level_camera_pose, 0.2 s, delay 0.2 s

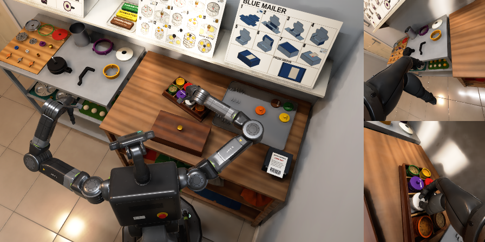R 7 1396 926, -5 100 6, -27 -7 96, 4, tips 15 36 124, 24 53 125, 6 56 125, -10 43 56, -22 41 51. L -565 1243 760, 0 100 0, 11 0 -99, 96, tips 15 12 123, 21 -106 124, 4 -106 125, -13 -107 122, -28 -104 102. Base. Camera 1471, -2 87 49, 100 3 0
R502849481495600506473493596004t500500500i500500500m500500500r500500500l500500500 L359811440500600500511500401096t500500500i500500500m500500500r500500500l500500500 B500500500

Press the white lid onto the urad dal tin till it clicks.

R502847481495600506476493597010t500497500i500504500m500504500
